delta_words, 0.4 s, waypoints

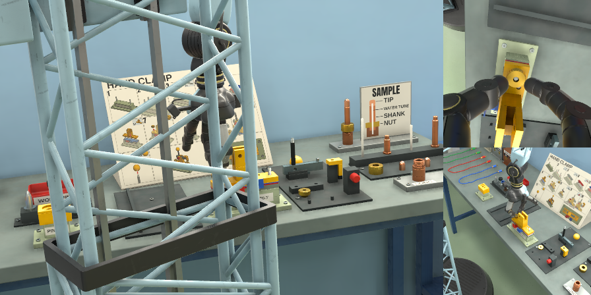R -44 469 1497, 0 100 1, -35 -1 94, 20, tips 0 -24 176, 30 124 157, 0 20 178, -30 124 157. Camera 585, -2 28 96, 100 7 0

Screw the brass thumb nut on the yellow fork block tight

R right 0 tipnear 1 ccw 40 tipright 1 close 12t500507498i500497503m500491497r500498502
